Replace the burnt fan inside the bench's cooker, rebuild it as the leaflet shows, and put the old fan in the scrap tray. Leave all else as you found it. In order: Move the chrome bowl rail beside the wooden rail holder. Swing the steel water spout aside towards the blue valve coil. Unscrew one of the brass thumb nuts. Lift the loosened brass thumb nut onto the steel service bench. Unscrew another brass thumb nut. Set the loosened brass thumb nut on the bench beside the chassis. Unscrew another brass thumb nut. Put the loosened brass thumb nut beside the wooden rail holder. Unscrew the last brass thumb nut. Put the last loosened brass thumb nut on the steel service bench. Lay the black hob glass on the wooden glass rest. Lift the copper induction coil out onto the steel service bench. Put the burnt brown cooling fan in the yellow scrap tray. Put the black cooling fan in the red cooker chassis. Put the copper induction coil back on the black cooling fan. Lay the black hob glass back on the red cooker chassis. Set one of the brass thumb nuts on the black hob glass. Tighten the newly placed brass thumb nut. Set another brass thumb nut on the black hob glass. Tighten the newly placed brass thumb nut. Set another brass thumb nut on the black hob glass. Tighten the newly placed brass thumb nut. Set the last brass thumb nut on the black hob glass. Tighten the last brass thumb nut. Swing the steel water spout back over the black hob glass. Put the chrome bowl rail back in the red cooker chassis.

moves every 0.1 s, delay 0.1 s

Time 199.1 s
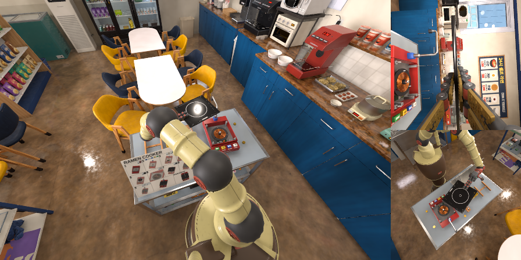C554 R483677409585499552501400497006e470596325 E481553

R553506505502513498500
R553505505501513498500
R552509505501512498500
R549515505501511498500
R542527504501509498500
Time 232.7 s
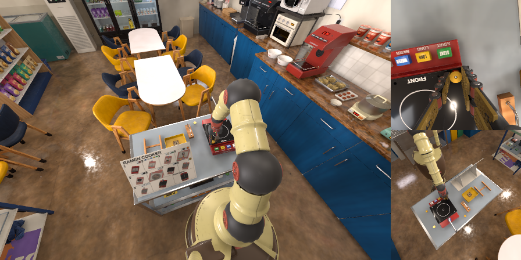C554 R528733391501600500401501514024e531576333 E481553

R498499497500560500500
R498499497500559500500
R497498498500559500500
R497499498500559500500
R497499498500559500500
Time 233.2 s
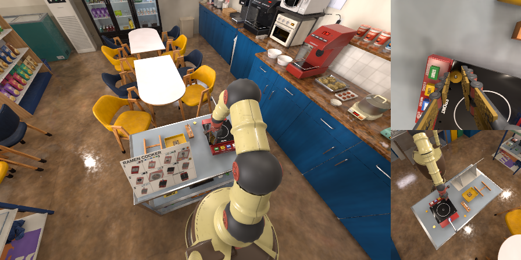C554 R527733392501600499469501595024e531576334 E481553

R497499498500559500500
R497499498500559501500
R497499498500559501500
R497499499500559501500
R497499499500560500500
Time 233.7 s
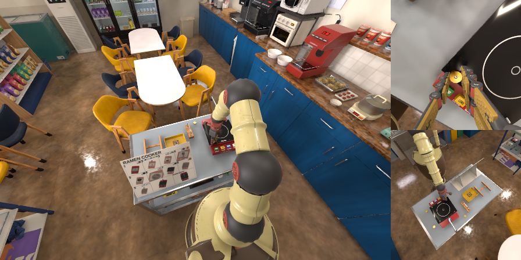C554 R528733393500600499571501570024e531576334 E481553

R497499500500556500514
R497499500501534501509
R498499500501512501500
hold
hold
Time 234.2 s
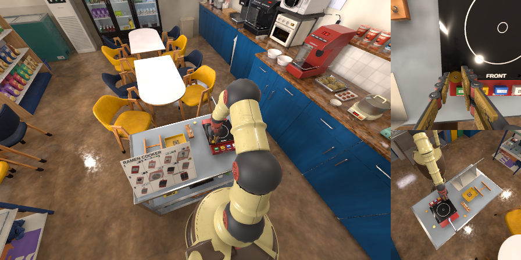C554 R528733394499600499597501525030e531576334 E481553

R499498499500500500500
R500498498500496500500
R500498498500475500500
R501498498500453500500
R500498499500443500500
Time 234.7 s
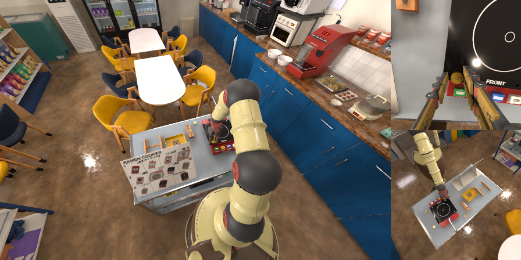C554 R528733393499600499582501558033e531576334 E481553

R500498499500441500500
R500499499500441500500
R500499498500441500500
R500498498500441500500
R500498499500440500500
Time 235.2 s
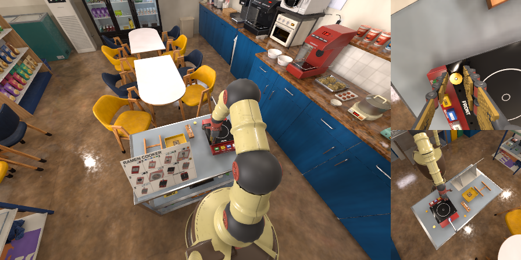C554 R527733392501600499484501599033e531576334 E481553

R501498499500440500500
R501498499500441500500
R500498499500441500500
R499498499500441500500
R499498499500441500500
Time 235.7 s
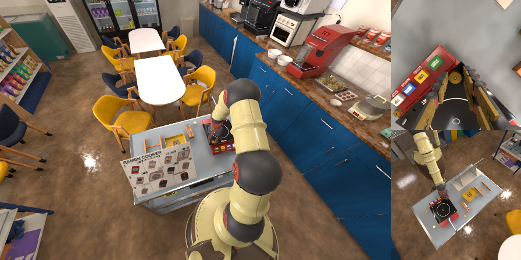C554 R528733391502600500404501528033e531576334 E481553

R500498499500445500482
R500499499500466500500
R500499499500488500500
hold
hold
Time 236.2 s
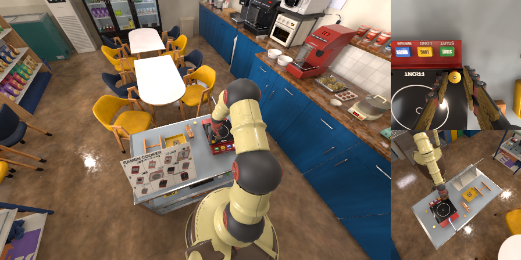C554 R528733391501600501403501475031e531576334 E481553

hold
hold
hold
hold
hold
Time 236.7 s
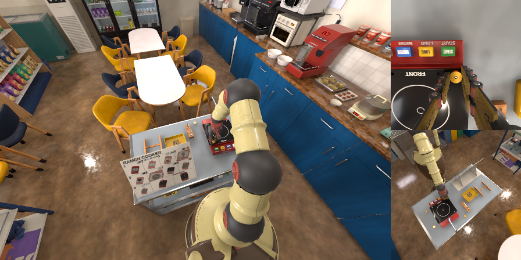C554 R528733391501600501403502475024e531576334 E481553

R498498498500504500500
R499498499500525500500
R499498499500547500500
R499498499500558500500
R498498499500560500500
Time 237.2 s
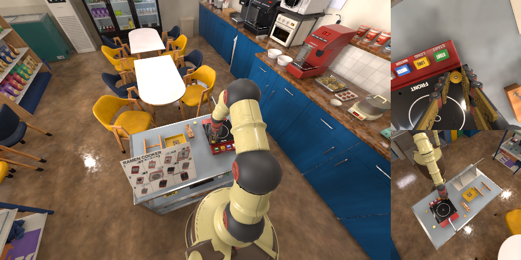C554 R528733392502600500406502533024e531576334 E481553

R498498499500560500500
R498498499500560500500
R498498499500560500500
R498498500500560500500
R498498500500561500500
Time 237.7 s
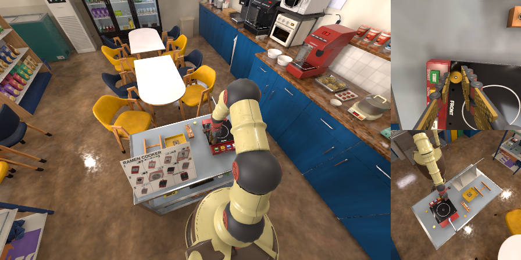C554 R528733392501600498488502599024e531576334 E481553

R498498500500561500500
R498498500500560500500
R499498500501561500500
R499498500501562500500
R500498499501557500500
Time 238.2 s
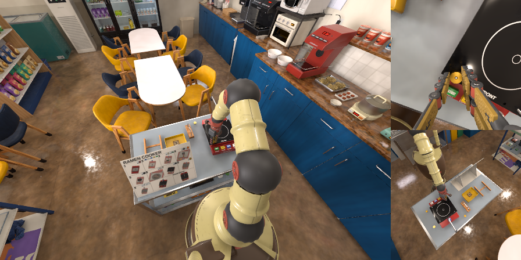C554 R528733394499600498584502553024e532576334 E481553

R500498497501535500500
R500498497501514500500
hold
R499498497499502500500
hold
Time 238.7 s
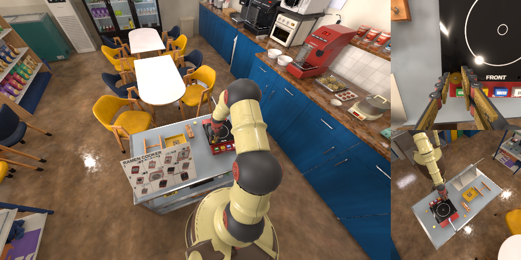C554 R529733393499600500597501526024e532576333 E481553

hold
R499498497500501500515
R499498497500501500512e499509498
R499498497499501500500
hold
hold
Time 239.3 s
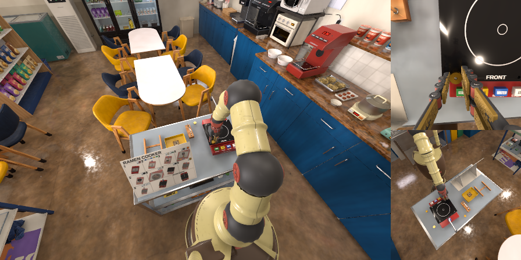C554 R529733393499600500597502525027e531576333 E481553

hold
R500497500500500500508
R501488499500499500500
R501479499500496500500
R504478503500490500500
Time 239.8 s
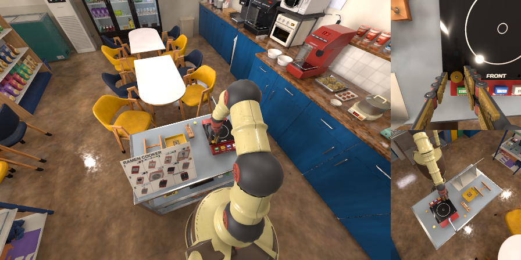C554 R529730393499600499597502526037e532573330 E481553

R508484508500484500500
R518490519500475500500
R529493529500467500500
R535496536500464500500
R536497538500463500500
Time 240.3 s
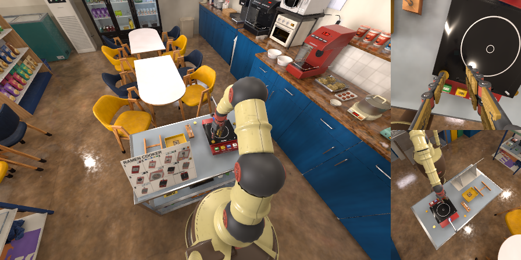C554 R538724404499600499576502565044e538575335 E481553

R534497537500462500500
R533497536501462499500
R532498535501463499500
R533499535501463500500
R534500535501463500500
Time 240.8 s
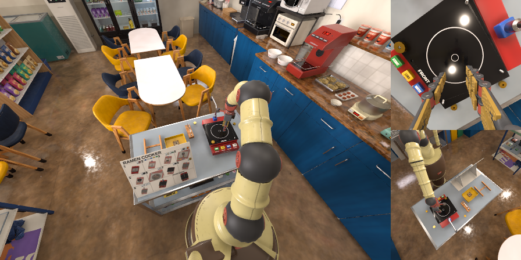C554 R555723423500600498515502599044e547587345 E481553

R535499535501463499500
R534499536501462499500
R533499537501462500500
R533502538501460500500
R531506538502459500500
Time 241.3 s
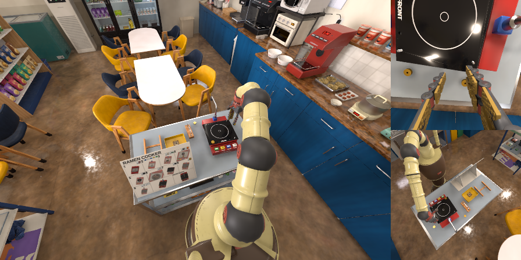C554 R574724443500600498446502584044e557605355 E481553

R525514529502461499500
R517520517501465499500
R508525506501472499500
R502526499502480500500
R500524497501489500500
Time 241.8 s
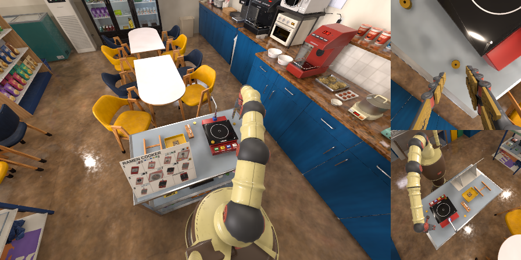C554 R585735454501600499407501536044e561625360 E481553

R500520497501495499500
R499512498
R499502498
hold
hold
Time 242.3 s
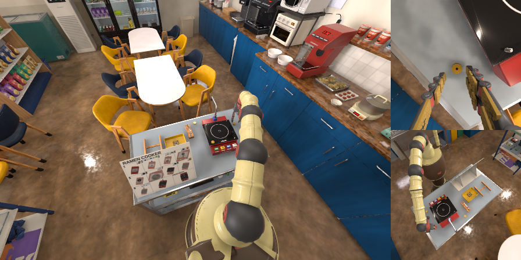C554 R585743454502600500404502528044e561629361 E481553

hold
hold
hold
hold
R498497497
hold
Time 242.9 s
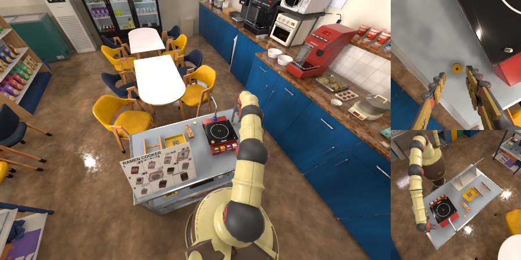C554 R585743454502600500404502529044e561629361 E481553

hold
hold
R498507496
R497515494500500500471
R498519494
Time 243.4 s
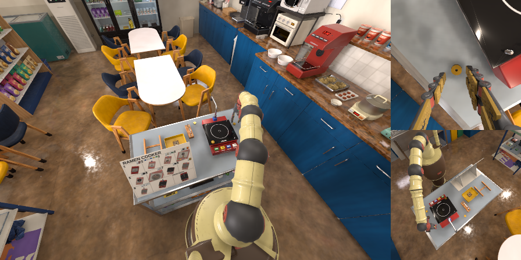C554 R584747453502600499404502529044e561630362 E481553

R500516497
R500509497
R499501498
hold
hold
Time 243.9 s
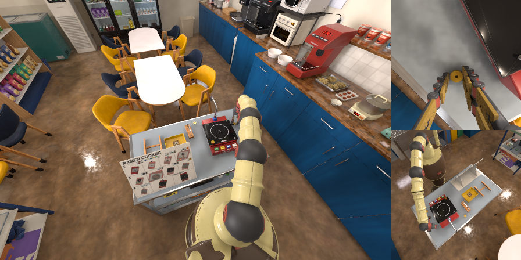C554 R584751452502600500404502529026e561634362 E481553

hold
hold
R497489497500495500500
R496479497500489500500
R497473498500477500500
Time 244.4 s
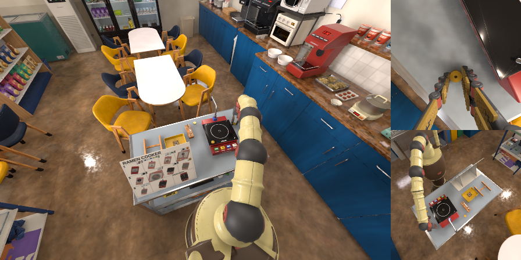C554 R583748452502600500402502521025e561630361 E481553

R498474497500464500500
R498475496500456500500
R497472496500452500500
R493474494499449500500
R490475494499449500500
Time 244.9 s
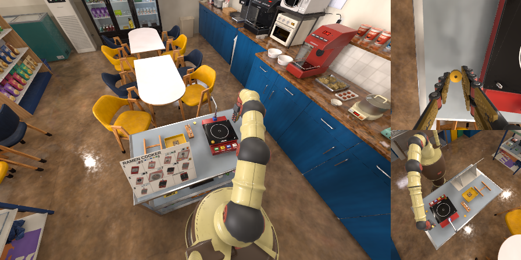C554 R583735451501600501418502442025e560618359 E481553

R486477494500449500500
R483477494500449500500
R481478493500449500500
R480479493500449500500
R480479493500449500500
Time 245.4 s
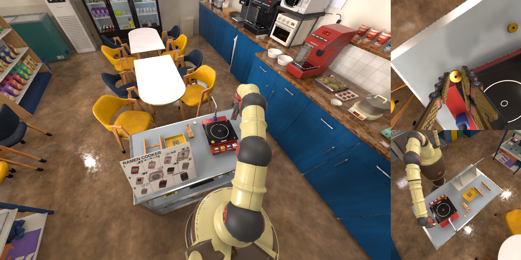C554 R575724449500600502501502400025e555605356 E481553

R480479493499449500500
R481479493499450500500
R482480493500451500500
R483485493500457501500
R485491495500465501500
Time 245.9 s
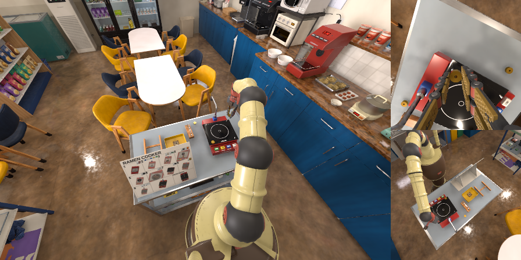C554 R565714447499600501580502440025e550596353 E481553

R491503497499478500500
R496510499500489500500
R499508499
R500501499
hold
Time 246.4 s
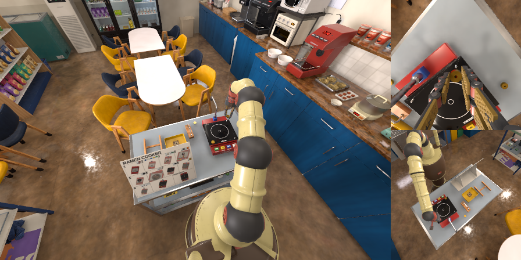C554 R562717447498600500591502459025e549597353 E481553

hold
R499497498
R499499499
R499507499
R498515499
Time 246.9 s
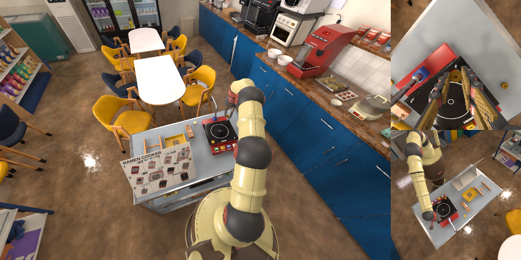C554 R562719447498600500591502459025e549598354 E481553

R498519499
R499517500
R499513499
R499508498
R499506498
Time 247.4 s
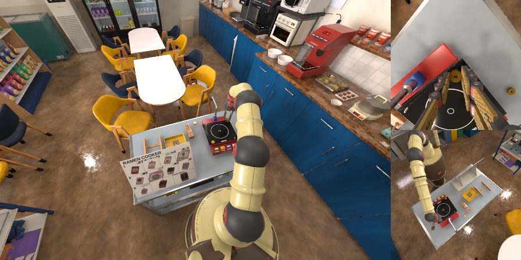C554 R562728447498600500591502458025e549604356 E481553

R499506498
hold
Re500515503
hold
hold
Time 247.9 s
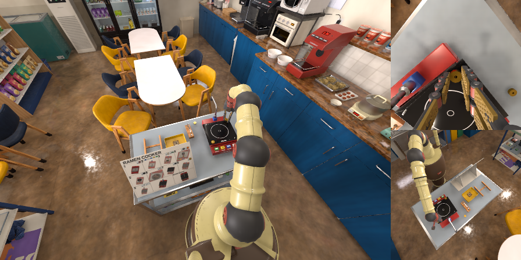C554 R562729448498600500591502458024e549606357 E481553

R499494498
R499486498
R500477498
R500474497
R500477497
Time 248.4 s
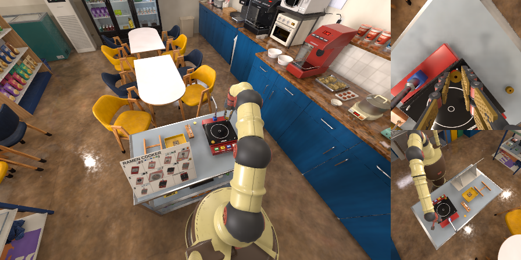C554 R562722447498600501591502458024e549600354 E481553

R500481498
R500489499
R499495500
R499498499
hold
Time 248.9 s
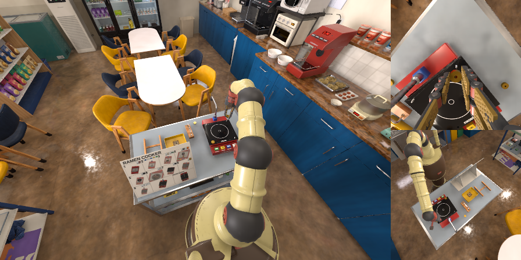C554 R562718447498600500591502458024e548598353 E481553

hold
R500505498
R500514499
R500519499
R500518500
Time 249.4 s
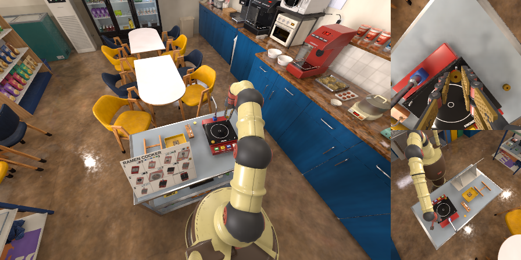C554 R562723447498600500591502458024e549602355 E481553

R501513499
R501509498
R500506499
R499506499
R499503499
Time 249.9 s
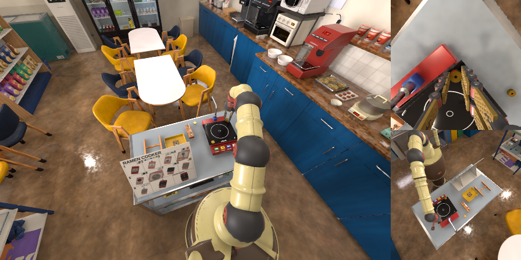C554 R563730448498600500591502458024e549606356 E481553

hold
hold
R500502498
R500505498500504500500
R499504499500524500500
R500500499500546499500
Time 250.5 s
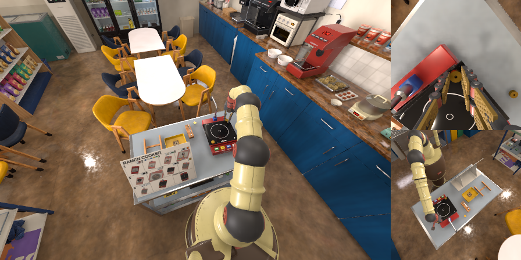C554 R563732448498600500588502452024e549608357 E481553

R500499499500557499500
R500499499500560500500
R500499498500560500500
R500499498500559500500
R500500498500559500500
